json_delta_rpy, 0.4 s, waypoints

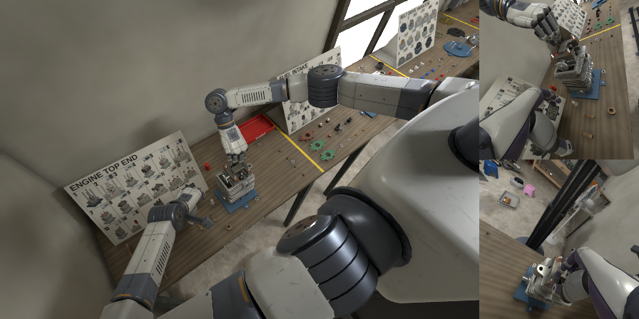R 478 75 229, 0 0 -100, -100 9 0, 3, tips 15 33 124, 16 58 125, 6 44 74, -10 40 66, -21 39 60. L 417 297 170, 0 0 -100, -67 74 0, 81, tips 15 2 124, 24 -95 125, 6 -95 125, -10 -40 66, -21 -39 59. Base. Camera 88 344 950, 44 -31 -84, -58 -82 0

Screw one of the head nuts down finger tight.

{"right": {"position": {"x": 1.2, "y": -1.5, "z": -1.0}, "rotation": {"roll": -0.2, "pitch": -0.1, "yaw": -38.8}, "grip": 0.00, "thumb": {"thumb_x": 2.0, "thumb_y": 17.0, "thumb_z": -5.0}, "index": {"index_x": 3.0, "index_y": -15.0, "index_z": -6.0}, "middle": {"middle_x": 0.0, "middle_y": 0.1, "middle_z": -5.2}, "ring": {"ring_x": 0.0, "ring_y": 0.0, "ring_z": -5.3}, "little": {"little_x": 0.9, "little_y": 0.0, "little_z": -4.0}}, "left": {"position": {"x": 0.4, "y": -0.3, "z": -0.1}, "thumb": {"thumb_x": 0.2, "thumb_y": 0.3, "thumb_z": 0.3}, "middle": {"middle_x": 0.0, "middle_y": 0.2, "middle_z": 0.0}, "ring": {"ring_x": 0.0, "ring_y": 0.1, "ring_z": -0.4}, "little": {"little_x": 0.7, "little_y": 0.5, "little_z": 0.2}}, "base": {"forward": 0.0, "left": 0.2, "turn_left": 0.0}}
